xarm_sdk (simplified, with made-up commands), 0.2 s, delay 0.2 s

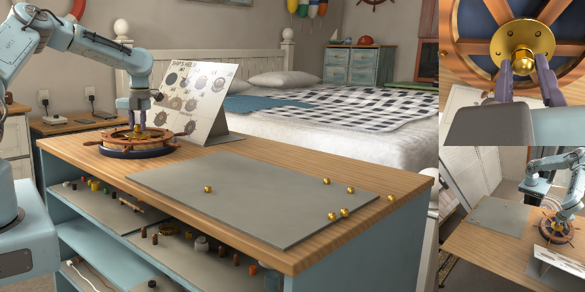R 528 403 75, 0 -1 -100, -64 77 0, 27. Base. Camera 95 -767 332, 51 82 -25, 85 -52 1
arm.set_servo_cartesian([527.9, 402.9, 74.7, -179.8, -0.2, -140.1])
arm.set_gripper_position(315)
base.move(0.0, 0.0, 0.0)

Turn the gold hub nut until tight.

arm.set_gripper_position(492)
base.move(0.1, 0.0, 0.0)
